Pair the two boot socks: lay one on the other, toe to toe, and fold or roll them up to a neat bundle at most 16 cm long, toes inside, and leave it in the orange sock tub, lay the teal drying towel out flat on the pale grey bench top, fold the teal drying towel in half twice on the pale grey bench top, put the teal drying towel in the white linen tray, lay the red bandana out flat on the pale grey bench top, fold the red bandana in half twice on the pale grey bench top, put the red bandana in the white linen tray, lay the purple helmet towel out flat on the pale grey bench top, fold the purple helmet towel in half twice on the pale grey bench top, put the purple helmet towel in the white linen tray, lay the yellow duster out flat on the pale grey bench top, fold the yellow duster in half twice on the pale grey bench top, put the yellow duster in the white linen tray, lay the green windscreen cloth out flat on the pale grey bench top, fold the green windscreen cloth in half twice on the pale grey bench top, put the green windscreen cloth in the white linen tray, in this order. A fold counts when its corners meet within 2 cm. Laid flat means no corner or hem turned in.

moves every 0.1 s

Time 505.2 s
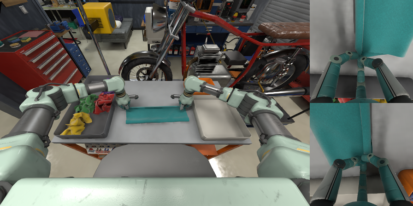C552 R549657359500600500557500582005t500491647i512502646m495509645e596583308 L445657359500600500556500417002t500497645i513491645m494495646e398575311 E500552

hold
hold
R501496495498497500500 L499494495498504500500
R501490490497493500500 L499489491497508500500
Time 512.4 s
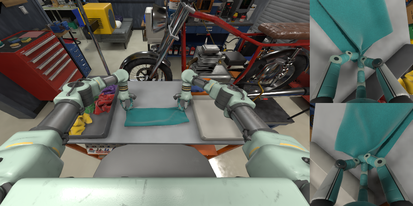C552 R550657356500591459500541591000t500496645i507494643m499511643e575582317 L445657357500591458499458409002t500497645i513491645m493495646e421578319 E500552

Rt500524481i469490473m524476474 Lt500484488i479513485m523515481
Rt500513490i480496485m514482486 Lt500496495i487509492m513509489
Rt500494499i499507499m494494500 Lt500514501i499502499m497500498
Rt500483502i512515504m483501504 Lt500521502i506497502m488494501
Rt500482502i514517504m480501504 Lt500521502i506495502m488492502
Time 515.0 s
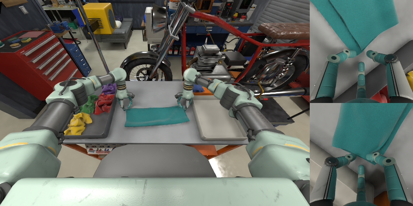C552 R552655360500595469501531595030t500477647i520511647m480511647e581581316 L443655361500595468499468405030t500523647i520489647m480488647e415575318 E500552

R507478506510500500500 L494478506510500500500
R506476503509500500500 L494476503510500500500
R506475500510500500500 L494476501510500500500
R506474499510500500500 L495475499511500500500
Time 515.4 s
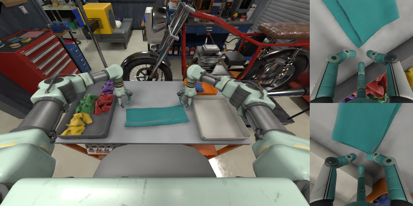C552 R554648362500598480501520598030t500477647i520511647m480511647e589577314 L441648363499598479499479402030t500523647i520489647m480488647e407570316 E500552

R506474498510500500500 L495475498511500500500
R505474499510500500500 L495474498511500500500
R504474499510500500500 L495474498511500500500
R503475498510500500500 L496475498510500500500
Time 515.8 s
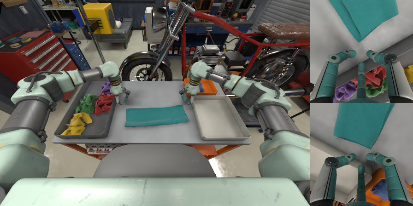C552 R556641363500600491501509600030t500477647i520511647m480511647e597572311 L439641364499600491499491400030t500523647i520489647m480488647e398565313 E500552

R502478497508500500500 L497479498509500500500
R502483497507500500500 L498484497507500500500
R501490498 L499489498
hold
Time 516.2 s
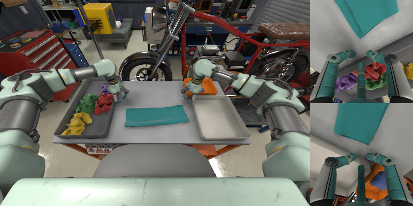C552 R557635363500600500501500600030t500477647i520511647m480511647e602570309 L438635364499600500499500400030t500523647i520489647m480488647e393562311 E500552

R500497499
hold
hold
hold
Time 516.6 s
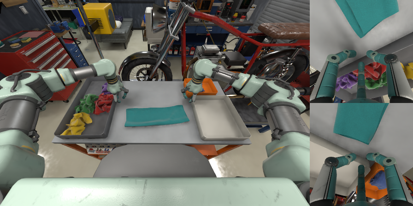C552 R557634363500600500501500600030t500477647i520511647m480511647e602569308 L438635364499600500499500400030t500523647i520489647m480488647e393561311 E500552

L501499498500504500500
L501500497500509500500
L502501496500515500500
L503501496500520500500
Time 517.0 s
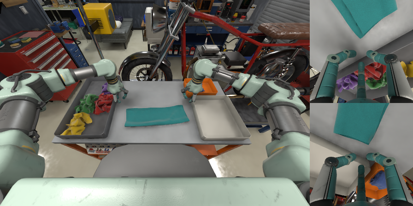C552 R557634363500600500501500600030t500477647i520511647m480511647e602569308 L438635363499600500491500400030t500523647i520489647m480488647e393562311 E500552

L503501495500523500500
L503501495500524500500
L503501495500525500500
L502502496500525500500
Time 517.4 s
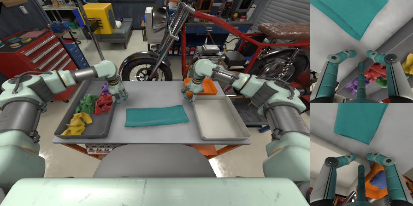C552 R557634363500600500501500600030t500477647i520511647m480511647e602569308 L439636362499600500465500406030t500523647i520489647m480488647e393564310 E500552

L503502496500525500500
L503503496500524500500
L504503496500524500500
L504503495500524500500
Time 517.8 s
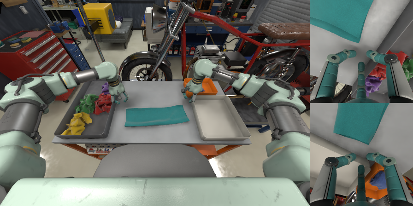C552 R557634363500600500501500600030t500477647i520511647m480511647e602569308 L441637362499600500441500419030t500523647i520489647m480488647e393566310 E500552

L504503495500524500500
L504503495500524500500
L504503496500524500500
L504504495500525500500
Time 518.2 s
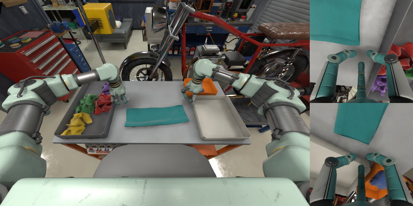C552 R557634363500600500501500600030t500477647i520511647m480511647e602569308 L442638361500600500421500438030t500523647i520489647m480488647e393568310 E500552

L504505495500525500500
L503506494500525500500
L503505495500524500500
L503505495500524500500
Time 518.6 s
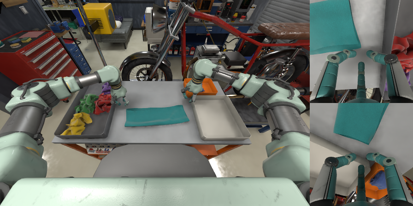C552 R557634363500600500501500600030t500477647i520511647m480511647e602569308 L443640359500600500409500460030t500523647i520489647m480488647e394570309 E500552

L503505495500524500500
L504505494500524500500
L504505494500524500500
L504506494500524500500
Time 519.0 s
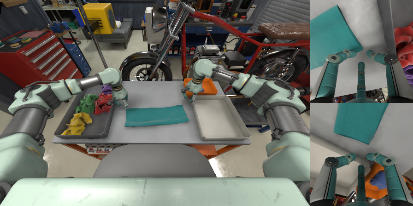C552 R557634363500600500501500600030t500477647i520511647m480511647e602569308 L445643358500600500401500489030t500523647i520489647m480488647e394573309 E500552

L504507494500525500500
L504507495500525499500
L504507495500525499500
L504508495500524500500
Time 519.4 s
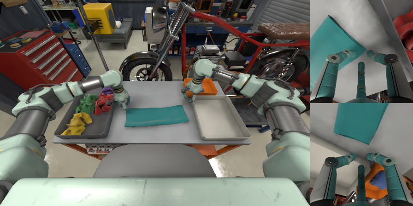C552 R557634363500600500501500600030t500477647i520511647m480511647e602569308 L446645356500600500401500517030t500523647i520489647m480488647e394576308 E500552

L505508495501524500500
L505509494501524500500
L505509494500524500500
L504510494500525500500
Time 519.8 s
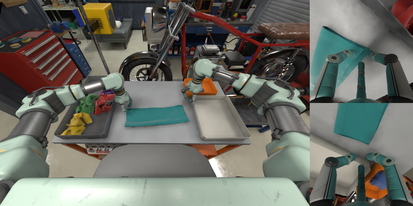C552 R557634363500600500501500600030t500477647i520511647m480511647e602569308 L448649355500600500410500543030t500523647i520489647m480488647e395579308 E500552

L504510495500525500500
L504510495500524500500
L504508495500520500500
L503506496500515500500
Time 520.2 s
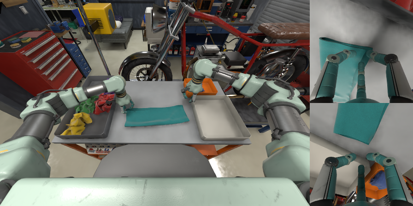C552 R557634363500600500501500600030t500477647i520511647m480511647e602569309 L449652354500600500425500566030t500523647i520489647m480488647e396582307 E500552

L501503497500509500500
hold
L500499499
hold
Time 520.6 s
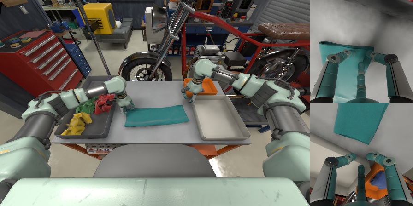C552 R557634363500600500501500600030t500477647i520511647m480511647e602569309 L450653353500600500430500571030t500523647i520489647m480488647e396583307 E500552

hold
hold
hold
hold
L500499500
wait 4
Lt500512500i494503501m506503501
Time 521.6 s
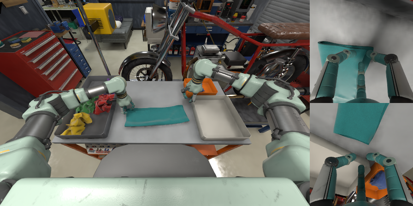C552 R557634363500600500501500600030t500477647i520511647m480511647e602569308 L450653353500600500430500571030t500523647i520489647m480488647e397583307 E500552

hold
Lt500511500i494503501m506503501
Lt500504500i493504499m507504499
Li493504499m506504499
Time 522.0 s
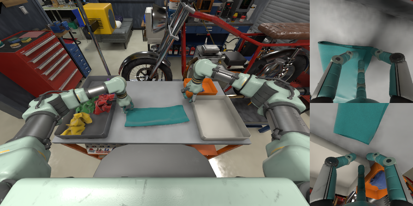C552 R557634363500600500501500600030t500477647i520511647m480511647e602569309 L450653353500600500430500571029t500535647i514492648m487492648e397583307 E500552

Li495503499
hold
hold
hold
L499504498
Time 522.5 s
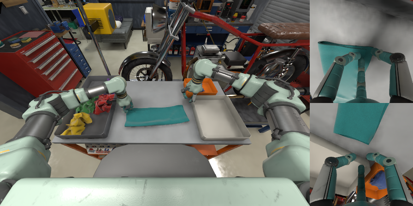C552 R557634363500600500501500600030t500477647i520511647m480511647e602569309 L450653353500600500430500571021t500535647i509495647m491495647e397583307 E500552

L499510498
L499515498
L500516498
L500511498
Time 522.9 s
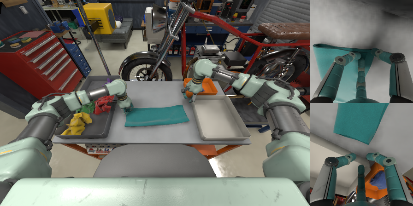C552 R557634363500600500501500600030t500477647i520511647m480511647e602569309 L449658353500600500430500571021t500535647i509495647m491495647e397585306 E500552

hold
L500501499
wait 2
R500499499
Lt500492502
Lt500488500
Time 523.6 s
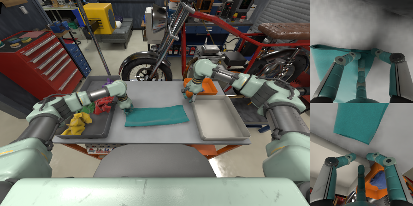C552 R557635363500600500501500600030t500477647i520511647m480511647e602570309 L449659353500600500430500571020t500534647i509495647m491495647e398586306 E500552

Lt500487499
Lt500485497
Lt500485497
Lt500486497
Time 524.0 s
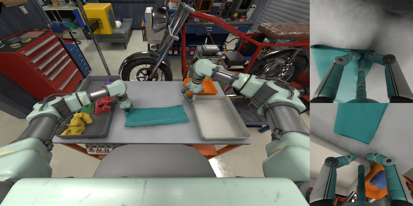C552 R557635363500600500501500600030t500477647i520511647m480511647e602570309 L449659353500600500430500571008t500516646i509495647m491495647e398586306 E500552

Lt500486496
Lt500486494
Lt500485493
hold
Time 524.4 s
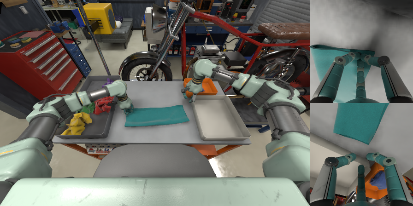C552 R557635363500600500501500600030t500477647i520511647m480511647e602570309 L449659353500600500430500571002t500505643i509494647m491492647e398586306 E500552

hold
hold
hold
hold
L500496500
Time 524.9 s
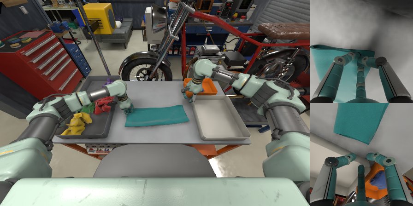C552 R557635363500600500501500600030t500477647i520511647m480511647e602570309 L449659353500600500430500571001t500498640i509493647m491492647e397586306 E500552

L500492500
L500488501
L499487501
L499490501
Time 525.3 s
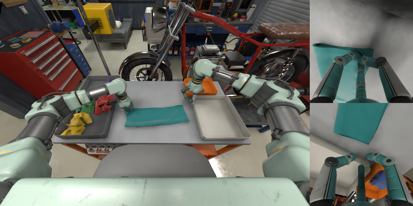C552 R557635363500600500501500600030t500477647i520511647m480511647e602570308 L449656354500600500430500571002t500498640i510493648m490493648e397585307 E500552

hold
hold
L500498499
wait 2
Lt500512504i504499499m496499499
Lt500511502
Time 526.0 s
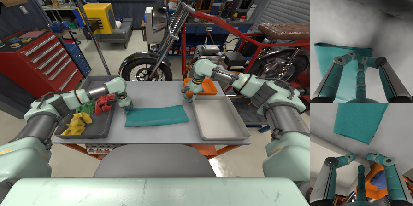C552 R557635363500600500501500600030t500477647i520511647m480511647e602570309 L449655354500600500430500571002t500498640i510493648m490493648e397584307 E500552

Lt500512503
Lt500513504
Lt500515504
Lt500515503
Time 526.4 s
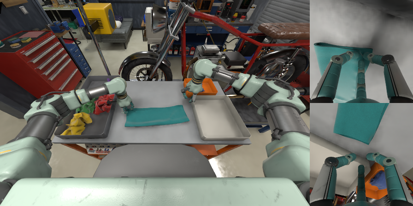C552 R557635363500600500501500600030t500477647i520511647m480511647e602570308 L449655354500600500430500571016t500517645i513492647m487492647e397584307 E500552

Lt500514502
Lt500515501
Lt500515501
Lt500515500
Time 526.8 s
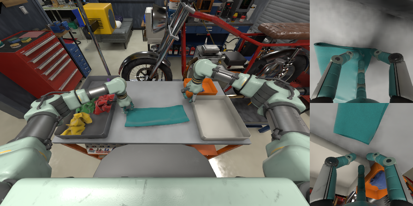C552 R557635363500600500501500600030t500477647i520511647m480511647e602570308 L449655354500600500430500571028t500535647i513492647m486492647e397584307 E500552

Lt500515499
hold
hold
Lt500502500
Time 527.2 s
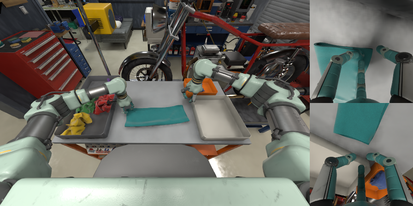C552 R557635363500600500501500600030t500477647i520511647m480511647e602570308 L449655354500600500430500571038t500550646i513492647m486492647e397584307 E500552

L501496498
L502491495
L504487493
L505485491
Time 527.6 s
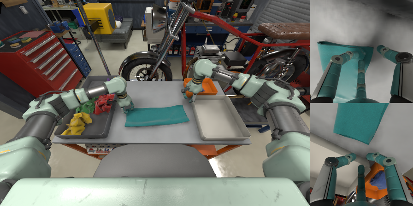C552 R557635363500600500501500600030t500477647i520511647m480511647e602570308 L450653353500600500430500571039t500550646i513492647m486492647e397583307 E500552

L505487491
hold
hold
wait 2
L500500500t500491500i510494500m490494500
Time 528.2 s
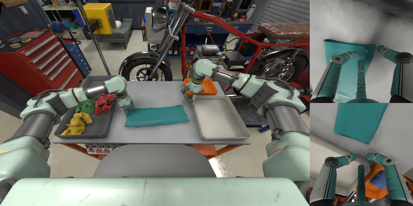C552 R557635363500600500501500600030t500477647i520511647m480511647e602570309 L451651351500600500430500571039t500550646i513492647m486492647e396581307 E500552

L500503502t500488500
L499507503t500488500
L499510504t500488500m496498500
L499511502t500488500
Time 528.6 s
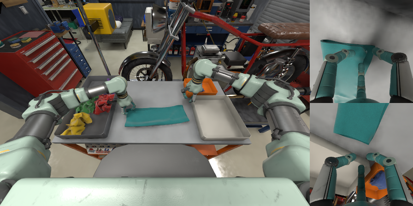C552 R557635363500600500501500600030t500477647i520511647m480511647e602570309 L451652352500600500430500571045t500538647i522487647m477487647e397583307 E500552

L499511501t500498500i497502499m503502499
L500511500t500494497i488507495m512507495
L500511499t500498500i499501500m501501500
L500510499t500489498i492505497m508505497
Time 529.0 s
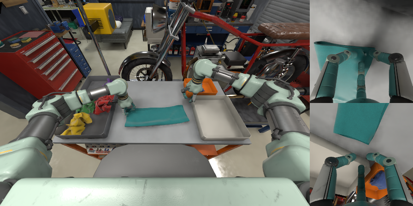C552 R557635363500600500501500600030t500477647i520511647m480511647e602570308 L451656353500600500430500571031t500530645i517490644m483490644e398585307 E500552

L500507498t500501502i507496503m493496503
Lt500500501
L500501499i507496502m493496502
Lm496498501
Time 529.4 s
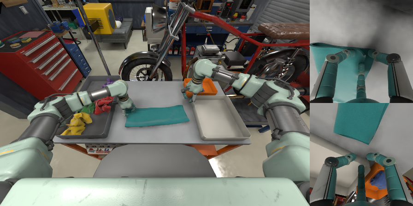C552 R557635363500600500501500600030t500477647i520511647m480511647e602570309 L451659353500600500430500571035t500527647i521488646m479488646e398586307 E500552

Li503498500m497498500
hold
Li503498501m497498501
Lt500497500i500500501m500500501
L500499498t500495500i497502501m503502501
Lt500495500
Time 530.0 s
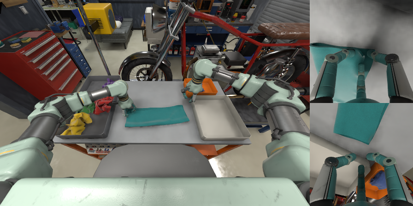C552 R557635363500600500501500600030t500477647i520511647m480511647e602570309 L451659353500600500430500571035t500525647i522487647m478487647e398586307 E500552

Lt500495500i496503500m504503500
Lt500495500i495503500m505503500
Lt500495500i495503500m505503500
Lt500495500i495503500m505503500
